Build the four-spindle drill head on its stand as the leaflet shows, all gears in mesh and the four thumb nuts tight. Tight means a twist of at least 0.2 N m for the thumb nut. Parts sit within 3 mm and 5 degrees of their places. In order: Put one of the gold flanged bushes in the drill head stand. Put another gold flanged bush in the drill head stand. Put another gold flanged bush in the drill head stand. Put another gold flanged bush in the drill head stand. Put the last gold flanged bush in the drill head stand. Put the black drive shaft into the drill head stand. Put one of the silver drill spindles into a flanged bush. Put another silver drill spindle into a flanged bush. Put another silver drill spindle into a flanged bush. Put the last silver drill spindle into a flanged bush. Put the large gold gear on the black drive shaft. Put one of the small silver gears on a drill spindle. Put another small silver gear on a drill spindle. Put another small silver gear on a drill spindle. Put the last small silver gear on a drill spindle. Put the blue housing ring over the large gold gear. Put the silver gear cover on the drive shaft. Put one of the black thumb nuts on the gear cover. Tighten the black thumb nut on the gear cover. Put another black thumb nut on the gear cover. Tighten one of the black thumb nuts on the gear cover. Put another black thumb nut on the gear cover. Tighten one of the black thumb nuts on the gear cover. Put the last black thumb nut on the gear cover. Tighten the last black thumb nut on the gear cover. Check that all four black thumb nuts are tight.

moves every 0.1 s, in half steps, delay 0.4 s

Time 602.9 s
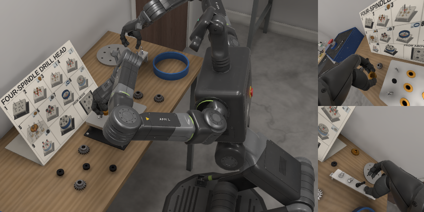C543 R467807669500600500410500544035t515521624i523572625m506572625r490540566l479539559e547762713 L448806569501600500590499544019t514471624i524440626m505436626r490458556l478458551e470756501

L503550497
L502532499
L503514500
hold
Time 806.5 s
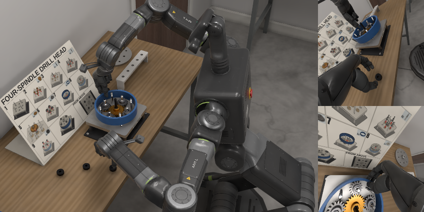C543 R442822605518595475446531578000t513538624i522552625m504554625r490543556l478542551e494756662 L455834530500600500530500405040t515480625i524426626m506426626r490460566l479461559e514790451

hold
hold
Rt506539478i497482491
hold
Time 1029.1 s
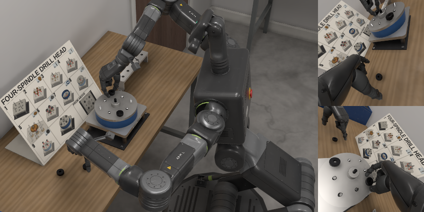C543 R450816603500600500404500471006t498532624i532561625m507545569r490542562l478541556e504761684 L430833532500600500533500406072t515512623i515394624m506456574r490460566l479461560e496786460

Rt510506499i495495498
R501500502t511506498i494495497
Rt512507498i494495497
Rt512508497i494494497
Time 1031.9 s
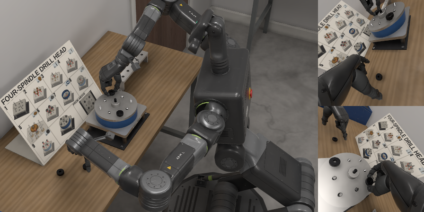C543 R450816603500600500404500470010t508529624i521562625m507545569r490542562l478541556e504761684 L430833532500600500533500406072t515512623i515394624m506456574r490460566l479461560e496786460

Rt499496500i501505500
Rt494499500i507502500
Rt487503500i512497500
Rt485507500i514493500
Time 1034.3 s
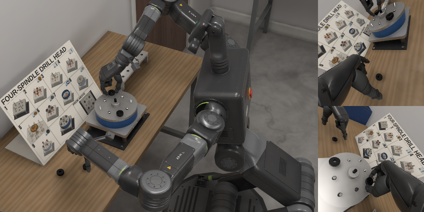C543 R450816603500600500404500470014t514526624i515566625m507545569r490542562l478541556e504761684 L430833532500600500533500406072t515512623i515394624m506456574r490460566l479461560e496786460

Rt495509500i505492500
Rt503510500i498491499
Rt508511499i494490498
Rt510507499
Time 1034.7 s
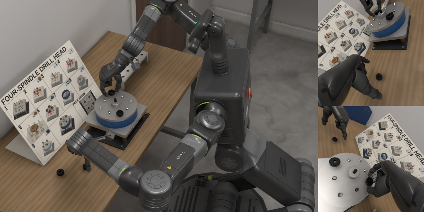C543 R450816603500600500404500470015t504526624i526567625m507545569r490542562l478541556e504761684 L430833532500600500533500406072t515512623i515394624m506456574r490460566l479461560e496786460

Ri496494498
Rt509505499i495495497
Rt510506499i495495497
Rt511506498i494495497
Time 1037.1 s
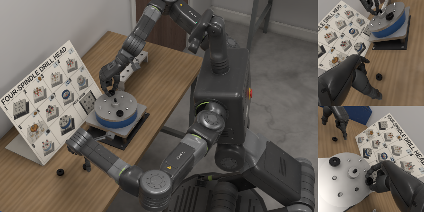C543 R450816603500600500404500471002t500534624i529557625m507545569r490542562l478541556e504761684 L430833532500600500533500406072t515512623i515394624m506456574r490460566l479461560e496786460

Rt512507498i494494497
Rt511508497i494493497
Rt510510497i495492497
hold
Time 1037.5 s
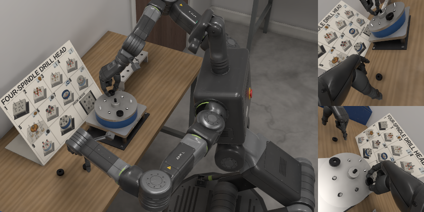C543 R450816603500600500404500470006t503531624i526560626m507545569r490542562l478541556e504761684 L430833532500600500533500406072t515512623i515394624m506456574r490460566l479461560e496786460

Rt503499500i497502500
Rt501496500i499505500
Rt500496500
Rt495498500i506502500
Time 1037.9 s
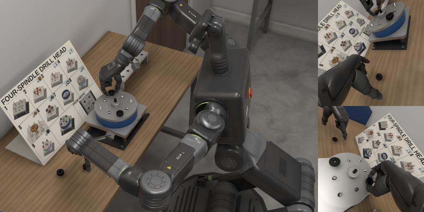C543 R450817603500600500404500470012t513528624i517564625m507545569r490542562l478541556e504761684 L430833532500600500533500406072t515512623i515394624m506456574r490460566l479461560e496786460

Rt488502500i511498500
Rt485506500i514494500
Rt489509500i511492500
Rt497509499i504492499
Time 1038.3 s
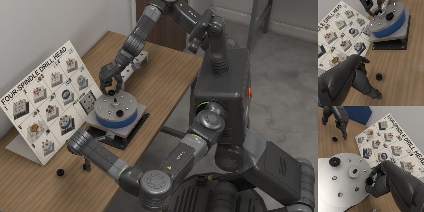C543 R450816603500600500404500470017t514525624i515568625m507545569r490542562l478541556e504761684 L430832532500600500533500406072t515512623i515394624m506456574r490460566l479461560e496786460

Rt504510499i497491498
Rt508510499i494490498
Rt509507500i495493499
Rt509506500
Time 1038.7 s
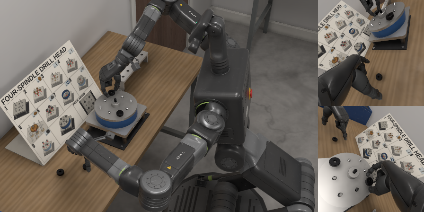C543 R450816603500600500404500471010t499529625i530563625m507545569r490542562l478541556e504761684 L430833532500600500533500406072t515512623i515394624m506456574r490460566l479461560e496786460

Rt509506499i495495497
Rt510506499i494495497
Rt511506498i494495497
Rt512507498i494494498
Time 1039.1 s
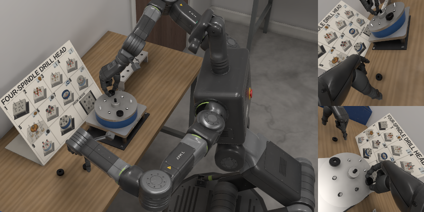C543 R450816603500600500404500471002t501534624i529557625m507545569r490542562l478541556e504761684 L430832532500600500533500406072t515512623i515394624m506456574r490460566l479461560e496786460

Rt512508497i494494497
Rt511509497i494493497
Rt509510497
Rt504500500i497501500
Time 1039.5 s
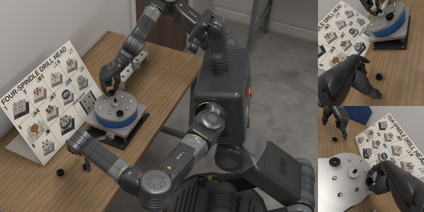C543 R450816603500600500404500470007t504531624i524561625m507545569r490542562l478541556e504761684 L430833532500600500533500406072t515512623i515394624m506456574r490460566l479461560e496786460

Rt502497500i499504500
Rt501496500i500505500
Rt497497500i503503500
Rt490500500i509500500
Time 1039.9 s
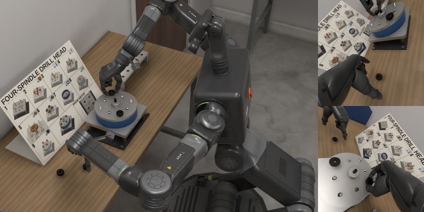C543 R450816603500600500404500470012t513528624i516564625m507545569r490542562l478541556e504761684 L430833532500600500533500406072t515512623i515394624m506456574r490460566l479461560e496786460

Rt485505500i513495500
Rt486508500i513492500
Rt493509500i507492500
Rt502510499i500491499
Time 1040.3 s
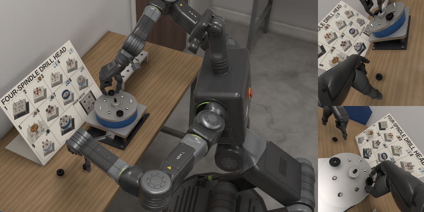C543 R450816603500600500404500471018t514524624i516569625m507545569r490542562l478541556e504761684 L430832532500600500533500406072t515512623i515394624m506456574r490460566l479461560e496786460

Rt507511499i494490498
Rt509510499i494490498
Rt509506500i495494498
Rt509505499
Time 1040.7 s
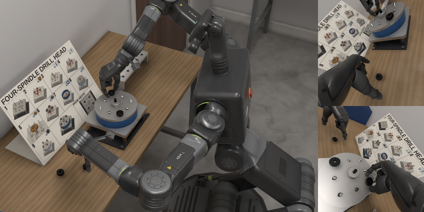C543 R450816603500600500404500471008t498530625i531562625m507545569r490542562l478541556e504761684 L430833532500600500533500406072t515512623i515394624m506456574r490460566l479461560e496786460

Rt510505499i495495497
Rt511506498i494495497
Rt512506498i494495497
Rt512507498i494494497
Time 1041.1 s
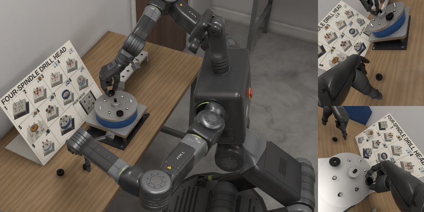C543 R450816603500600500404500471002t500534624i528558626m507545569r490542562l478541556e504761684 L430832532500600500533500406072t515512623i515394624m506456574r490460566l479461560e496786460

Rt511508497i494493497
Rt510510497i495492497
hold
Rt502498500i498502500
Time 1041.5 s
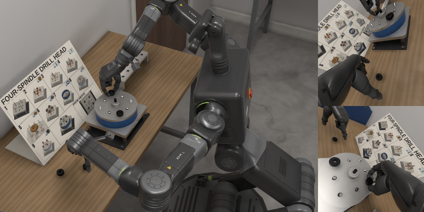C543 R450816603500600500404500470008t505530624i523562625m507545569r490542562l478541556e504761684 L430833532500600500533500406072t515512623i515394624m506456574r490460566l479461560e496786460

Rt501496500i499505500
R503498500t499496500i502504500
Rt493499500i507502500
Rt487503500i512497500
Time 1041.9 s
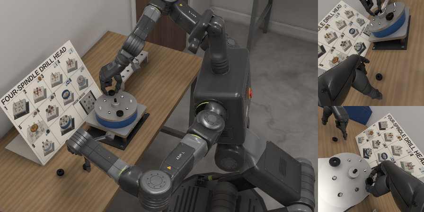C543 R450817603500600500404500470012t514528624i516564625m507545569r490542562l478541556e504761684 L430833532500600500533500406072t515512623i515394624m506456574r490460566l479461560e496786460

Rt485507500i514493500
Rt490508500i509492500
Rt498509499i502492499
Rt506510499i496491498
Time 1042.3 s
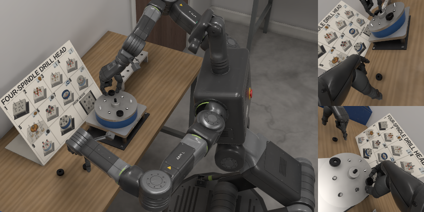C543 R450816603500600500404500470018t512524624i518569625m507545569r490542562l478541556e504761684 L430832531500600500533500406072t515512623i515394624m506456574r490460566l479461560e496786460

Rt509510499i494490497
Rt509506500i495494499
Rt509506500
Rt510505499i496495498
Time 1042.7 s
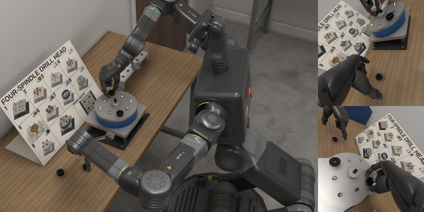C543 R450817603500600500404500471006t498532624i531560625m507545569r490542562l478541556e504761684 L430833532500600500533500406072t515512623i515394624m506456574r490460566l479461560e496786460

Rt510506499i495495497
Rt511506498i494495497
Rt512507498i494495497
Rt512508498i494494498
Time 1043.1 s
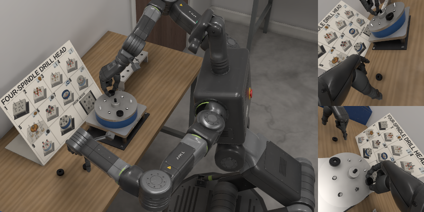C543 R450817603500600500404500471003t501533624i527558625m507545569r490542562l478541556e504761684 L430833532500600500533500406072t515512623i515394624m506456574r490460566l479461560e496786460

Rt511509498i495492498
Rt509510497
Rt504499500i497501500
Rt502496499i499504499
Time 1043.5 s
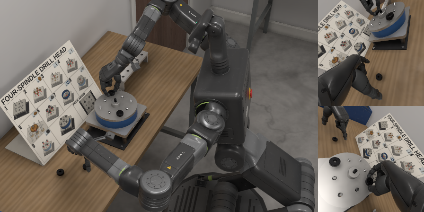C543 R450817603500600500404500470009t506529624i522562625m507545569r490542562l478541556e504761684 L430833532500600500533500406072t515512623i515394624m506456574r490460566l479461560e496786460

Ri500505500
R503498503t495498500i504503500
Rt489501500i510499500
Rt485506500i514494500
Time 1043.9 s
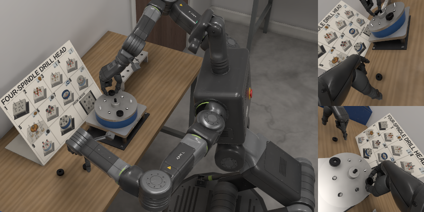C543 R450817603500600500404500470012t514527624i516565626m507545569r490542562l478541556e504761684 L430833532500600500533500406072t515512623i515394624m506456574r490460566l479461560e496786460

Rt487508500i512492500
Rt495508500i505492499
Rt503509499i498491498
Rt508511499i494490497
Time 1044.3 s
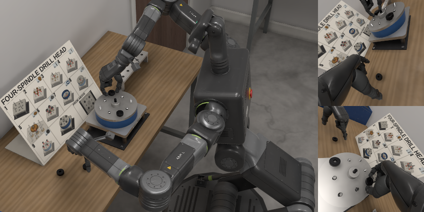C543 R450817603500600500404500471017t509524624i520568626m507545569r490542562l478541556e504761684 L430833531500600500533500406072t515512623i515394624m506456574r490460566l479461560e496786460

Rt509507500
Ri496494499
Rt509505499i495495498
Rt510505499i495495498
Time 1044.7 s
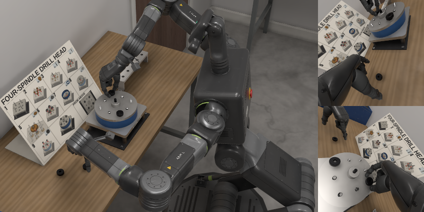C543 R450817603500600500404500471003t499533624i530559625m507545569r490542562l478541556e504761684 L430833532500600500533500406072t515512623i515394624m506456574r490460566l479461560e496786460

Rt511506498i494495497
Rt511506498i493495497
Rt511507498
Rt511508498i494493498
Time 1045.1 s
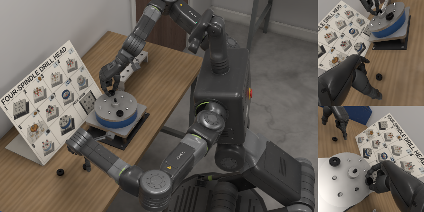C543 R450816603500600500404500470003t501533624i528558625m507545569r490542562l478541556e504761684 L430833532500600500533500406072t515512623i515394624m506456574r490460566l479461560e496786460

hold
Rt505500500i496501500
Rt503497500i499503500
Rt502495500i500504500
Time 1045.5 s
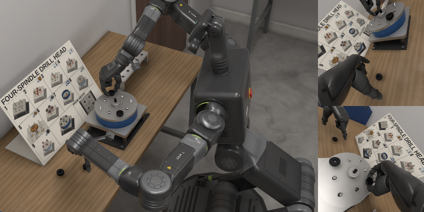C543 R450817603500600500404500470010t508529624i520563625m507545569r490542562l478541556e504761684 L430833532500600500533500406072t515512623i515394624m506456574r490460566l479461560e496786460

Rt498497500i502503500
Rt492500500i508501500
Rt486504500i513496500
Rt486508499i514493499
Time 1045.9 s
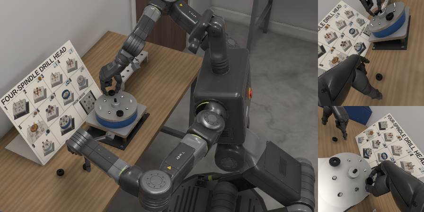C543 R450817603500600500404500470014t514527625i515566626m507545569r490542562l478541556e504761684 L430833532500600500533500406072t515512623i515394624m506456574r490460566l479461560e496786460

Rt491508499i508492499
Rt499509499i500492499
Rt506510500i495490499
Rt509510500i494490498
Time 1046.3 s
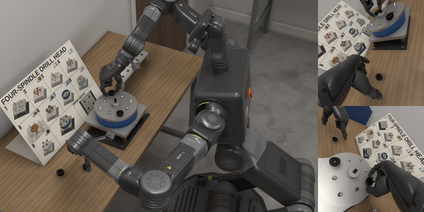C543 R450817603500600500404500471016t507525625i524568626m507545569r490542562l478541556e504761684 L430833532500600500533500406072t515512623i515394624m506456574r490460566l479461560e496786460

Rt509506500i495494498
Rt509505500
Rt510505499i495495498
Rt511505498i495495497
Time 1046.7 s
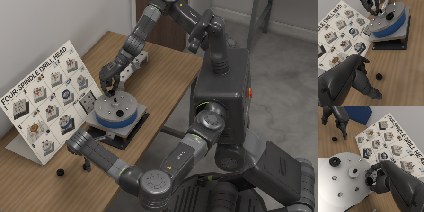C543 R450817603500600500404500471002t500534624i529557625m507545569r490542562l478541556e504761684 L430833532500600500533500406072t515512623i515394624m506456574r490460566l479461560e496786460

Rt511506498i494495497
Rt511507498i494494497
Rt511508498i494493498
Rt510509497i495492497
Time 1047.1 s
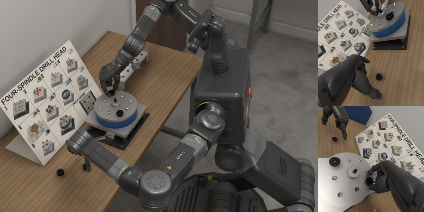C543 R450817603500600500404500470004t502533625i527559625m507545569r490542562l478541556e504761684 L430833532500600500533500406072t515512623i515394624m506456574r490460566l479461560e496786460

hold
Rt503498500i498502500
Rt501495500i499505500
Rt500495500i501505500
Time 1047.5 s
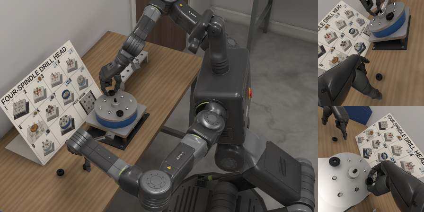C543 R450817603500600500404500470010t509529624i520563625m507545569r490542562l478541556e504761684 L430833532500600500533500406072t515512623i515394624m506456574r490460566l479461560e496786460

Rt495498500i506502500
Rt488502500i511498500
Rt485507500i514494500
Rt488508500i510492500
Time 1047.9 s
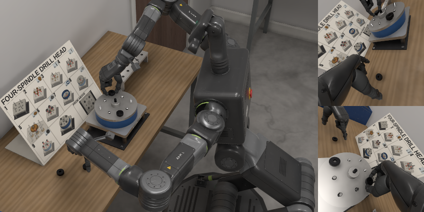C543 R450817603500600499404500470014t514526624i515566625m507545569r490542562l478541556e504761684 L430833532500600500533500406072t515512623i515394624m506456574r490460566l479461560e496786460

Rt497509499i504492499
Rt504510499i497490498
Rt508510499i494490498
Rt509506500
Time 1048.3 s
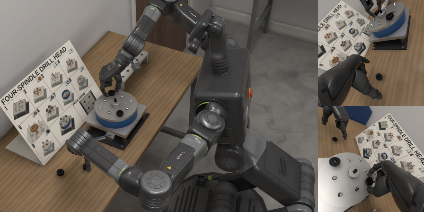C543 R450817603500600500404500471014t503526624i526566625m507545569r490542562l478541556e504761684 L430833532500600500533500406072t515512623i515394624m506456574r490460566l479461560e496786460

Rt509506500i495494498
Rt510505500i496495498
Rt511506499i495495497
Rt511506498i494495497
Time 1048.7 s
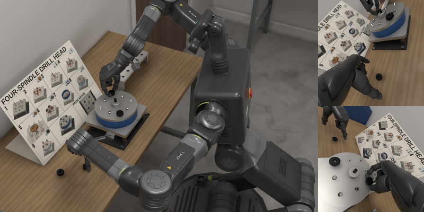C543 R450817603500600500404500471002t500534624i529557625m507545569r490542562l478541556e504761684 L430833532500600500533500406072t515512623i515394624m506456574r490460566l479461560e496786460

Rt511507498i493495497
Rt511508497i493493497
Rt511509497i495492497
Ri497492497
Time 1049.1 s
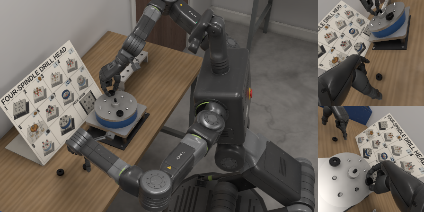C543 R450816603500600500404500470005t503532625i526559625m507545569r490542562l478541556e504761684 L430833532500600500533500406072t515512623i515394624m506456574r490460566l479461560e496786460

Rt504500500i498501500
Rt502497500i499504500
Rt501495500i500505500
Rt497497500i503503500
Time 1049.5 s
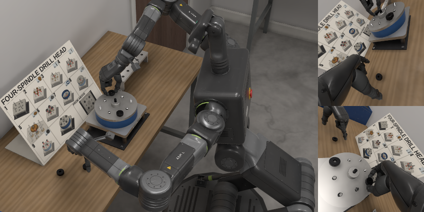C543 R450817603500600500404500470011t511528624i517564625m507545569r490542562l478541556e504761684 L430833532500600500533500406072t515512623i515394624m506456574r490460566l479461560e496786460

Rt490500500i509500500
Rt485505500i513495500
Rt486508500i513492500
Rt494509500i507492500
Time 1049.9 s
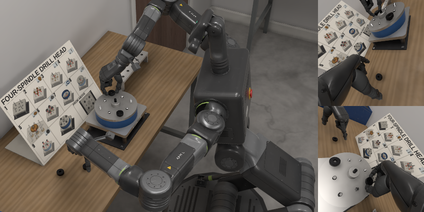C543 R450817603500600500404500470016t515525624i516568625m507545569r490542562l478541556e504761684 L430832532500600500533500406072t515512623i515394624m506456574r490460566l479461560e496786460

Rt502509499i500491499
Rt507510499i494490498
Rt508510499i493490498
Rt509506500i496494498
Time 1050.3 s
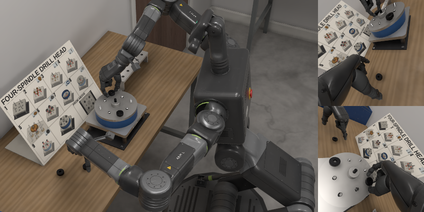C543 R450817603500600500404500471012t500528625i529565625m507545569r490542562l478541556e504761684 L430833532500600500533500406072t515512623i515394624m506456574r490460566l479461560e496786460

Ri496494498
Rt509506499i496495497
Rt509506499
Rt509506499i496495498
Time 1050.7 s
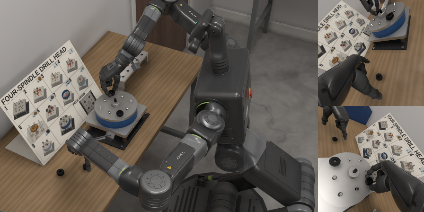C543 R450817603500600500404500471002t500534624i528557625m507545569r490542562l478541556e504761684 L430833532500600500533500406072t515512623i515394624m506456574r490460566l479461560e496786460

Rt509507499i496494498
Rt509507499i496494498
Rt508508498
Ri497493497
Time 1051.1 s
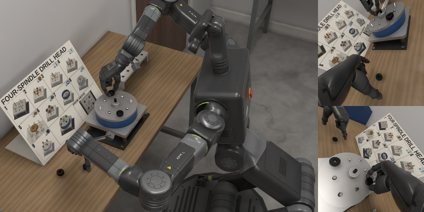C543 R450817603500600500404500470005t502532624i526559625m507545569r490542562l478541556e504761684 L430833532500600500533500406072t515512623i515394624m506456574r490460566l479461560e496786460

Rt500499499i501503499
R503498500t498496500i502505500
Rt497497500i503504500
Rt496500500i504501500
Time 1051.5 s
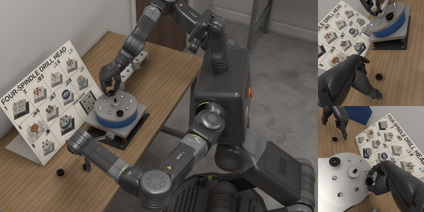C543 R450817603500600500404500470008t506530625i524561626m507545569r490542562l478541556e504761684 L430833532500600500533500406072t515512623i515394624m506456574r490460566l479461560e496786460

Rt494503500i505497500
Rt494505500i506495500
Rt496505500i503495500
Rt501507500i499494499
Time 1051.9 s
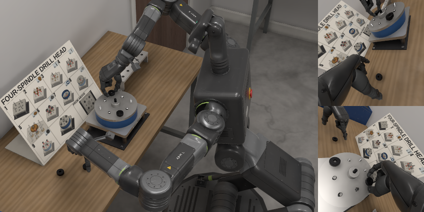C543 R450817603500600500404500470013t504527624i525566625m507545569r490542562l478541556e504761684 L430833532500600500533500406072t515512623i515394624m506456574r490460566l479461560e496786460

Rt506509499i495492498
Rt509510499i494490498
Rt510506500i496494499
hold
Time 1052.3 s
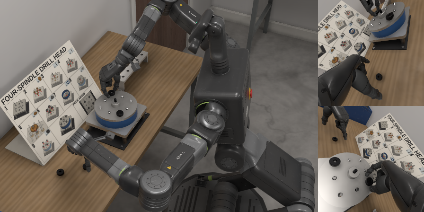C543 R450817603500600500404500471007t498531624i532562625m507545569r490542562l478541556e504761684 L430833532500600500533500406072t515512623i515394624m506456574r490460566l479461560e496786460

hold
Ri497494498
hold
hold
